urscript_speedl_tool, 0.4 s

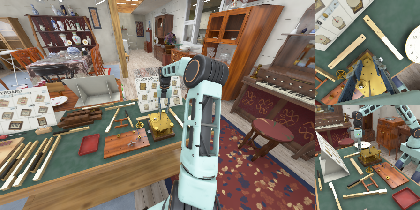R 47 482 619, 1 100 -1, 99 -1 -13, 39. Base. Camera 603, 0 58 81, 100 0 0

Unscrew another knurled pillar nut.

speedl(in_tool([-0.001, -0.001, 0.000, 0.01, -0.01, 1.15]), a=5)
rq_move(183)
set_base([0.000, 0.000, 0.000])
